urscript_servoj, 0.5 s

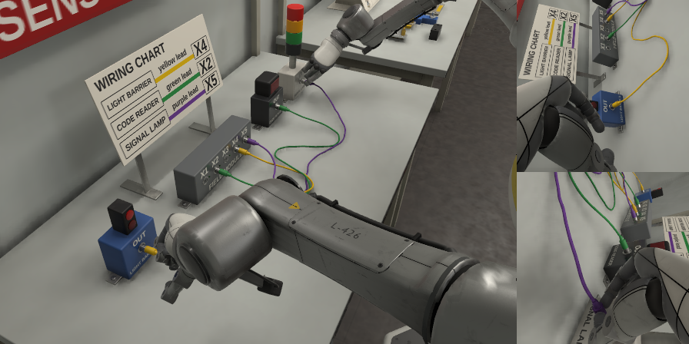R joints 84 82 -124 83 11 33 25, 683 -466 52, 55 -6 -84, 11 99 0, 0, tips 18 40 122, 18 65 124, 7 48 68, -11 47 60. L joints 106 101 -112 115 110 -29 -52, 617 463 192, 45 21 -87, -42 91 0, 12, tips 16 -31 122, 18 -71 124, 7 -47 80, -11 -44 71. Torso joints 680. Camera 336 809 731, 30 -72 -62, -93 -38 0
servoj([1.4680, 1.4304, -2.1687, 1.4430, 0.1957, 0.5727, 0.4413]) # right
rq_move(255) # right
set_thumb([0.018, 0.040, 0.122]) # right
set_index([0.018, 0.065, 0.124]) # right
set_middle([0.007, 0.048, 0.068]) # right
set_ring([-0.011, 0.047, 0.060]) # right
servoj([1.8424, 1.7606, -1.9536, 2.0002, 1.9197, -0.5085, -0.9012]) # left
rq_move(225) # left
set_thumb([0.016, -0.031, 0.122]) # left
set_index([0.018, -0.071, 0.124]) # left
set_middle([0.007, -0.047, 0.080]) # left
set_ring([-0.011, -0.044, 0.071]) # left
set_torso([0.680])

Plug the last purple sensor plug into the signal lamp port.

servoj([1.4653, 1.4219, -2.1665, 1.4318, 0.1987, 0.5760, 0.4397]) # right
set_thumb([0.023, 0.060, 0.113]) # right
set_index([0.022, 0.047, 0.114]) # right
set_middle([0.007, 0.049, 0.067]) # right
set_ring([-0.011, 0.046, 0.061]) # right
servoj([1.8419, 1.7611, -1.9535, 1.9995, 1.9216, -0.5084, -0.9035]) # left
rq_move(226) # left
set_thumb([0.017, -0.031, 0.122]) # left
